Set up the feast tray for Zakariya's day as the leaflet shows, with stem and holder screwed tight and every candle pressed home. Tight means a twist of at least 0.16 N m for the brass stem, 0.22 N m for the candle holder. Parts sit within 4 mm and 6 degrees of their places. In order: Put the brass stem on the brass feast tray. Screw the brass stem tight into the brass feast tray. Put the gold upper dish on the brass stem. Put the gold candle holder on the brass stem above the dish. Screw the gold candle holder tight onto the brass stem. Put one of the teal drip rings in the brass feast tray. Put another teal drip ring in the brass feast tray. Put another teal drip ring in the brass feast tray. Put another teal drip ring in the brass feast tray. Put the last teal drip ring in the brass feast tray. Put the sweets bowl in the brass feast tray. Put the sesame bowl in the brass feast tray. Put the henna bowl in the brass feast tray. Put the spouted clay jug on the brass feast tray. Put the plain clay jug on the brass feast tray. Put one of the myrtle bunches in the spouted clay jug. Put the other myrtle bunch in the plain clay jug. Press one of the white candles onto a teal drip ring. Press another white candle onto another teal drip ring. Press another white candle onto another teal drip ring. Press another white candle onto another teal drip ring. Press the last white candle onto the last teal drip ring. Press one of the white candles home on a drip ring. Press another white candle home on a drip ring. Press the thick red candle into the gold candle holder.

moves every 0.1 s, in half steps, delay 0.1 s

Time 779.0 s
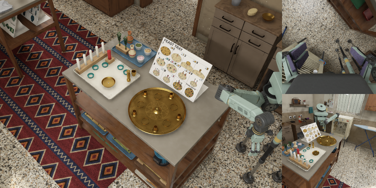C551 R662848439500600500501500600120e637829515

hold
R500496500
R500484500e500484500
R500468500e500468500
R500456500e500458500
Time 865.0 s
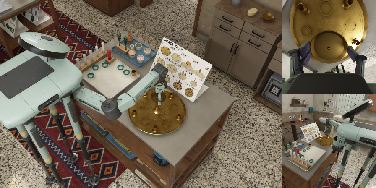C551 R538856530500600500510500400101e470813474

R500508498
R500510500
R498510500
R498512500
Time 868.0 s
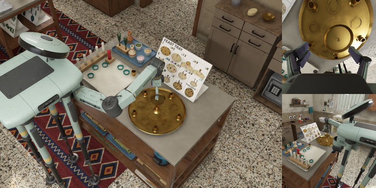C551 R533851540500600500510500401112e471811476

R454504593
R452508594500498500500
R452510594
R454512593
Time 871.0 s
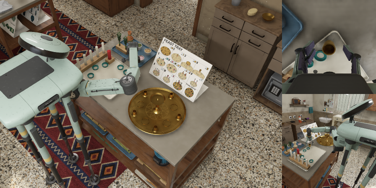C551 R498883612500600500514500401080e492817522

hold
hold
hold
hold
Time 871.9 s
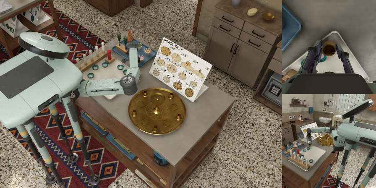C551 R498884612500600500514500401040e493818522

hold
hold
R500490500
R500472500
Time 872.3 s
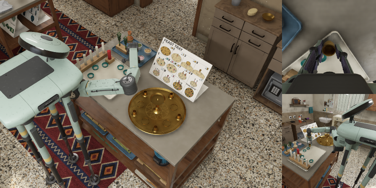C551 R498884612500600500514500401036e493818522

R502448494
R507428485500498500500
R517422467500496500500
R526428446498496500500
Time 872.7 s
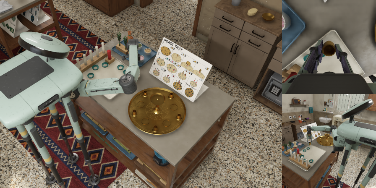C551 R498874611500600501515501401036e491813520

R536438429498496500500
R541448419500494500500
R543456417500494500500
R545458413498494500500
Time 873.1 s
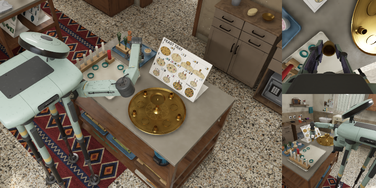C551 R505860597500600501519501402036e487808508

R543462413498492500500
R545464411500492500500
R545466411500494500500
R545466409498494500500
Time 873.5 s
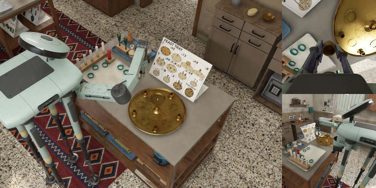C551 R515852578500600501524501403036e482808495

R543468409498494500500e473494458
R545470409498494500500e473492462
R545472409498494500500e475494466
R545474409498492500500
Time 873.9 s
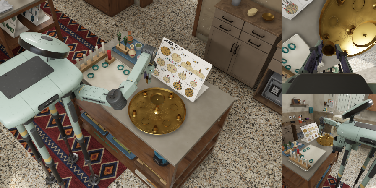C551 R524845558500600500529500404036e476807485

R543478411500492500500
R543482415500494500500
R538492425498496498500
R531506438498496498500
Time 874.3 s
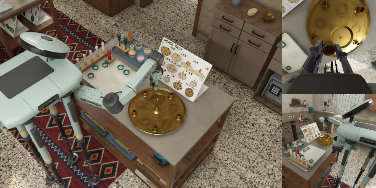C551 R534840539499600501534501406036e472807479

R519522459
R512538479
R504542494
R500532502
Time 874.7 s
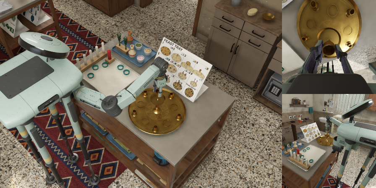C551 R539844529500600500535500406036e471810476

R498518502
R500508500
hold
hold
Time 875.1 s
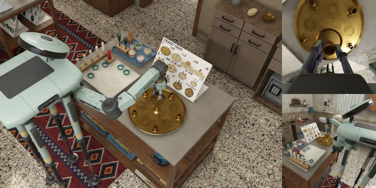C551 R539849529500600500535500406036e471813475

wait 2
R500502500
R500506500
R500510500
R500510500
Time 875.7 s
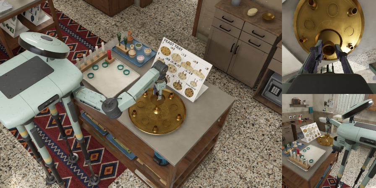C551 R539850529500600500535500406036e471813475

R498510500
R498512500
R500512500
R500508500
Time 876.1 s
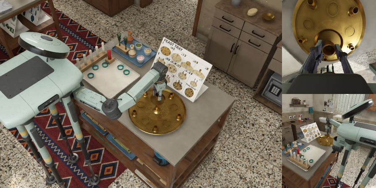C551 R538852529500600500535500406036e471814474

hold
hold
R500504500500544502500
R500504498500590502500
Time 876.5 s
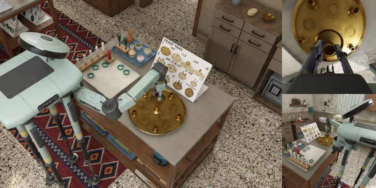C551 R539853530500600500533500405036e471815474

R500504498500610500500
R500504498500608500500
R500504500500610500500
R500504500500612500500e492476501
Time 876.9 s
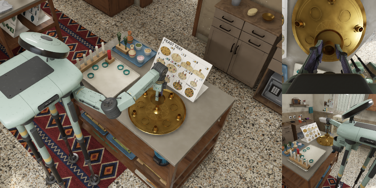C551 R538853530500600500456500410036e470812474

R500504498500608500500
R500504498500608500500
R500504498500610500500
R500504498500610500500
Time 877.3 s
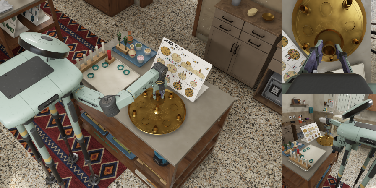C551 R538853530500600500405500470036e468807475

R500504498500608500500
R500504498500610500500
R500504498500612500500e500496502
R500504498500610502500
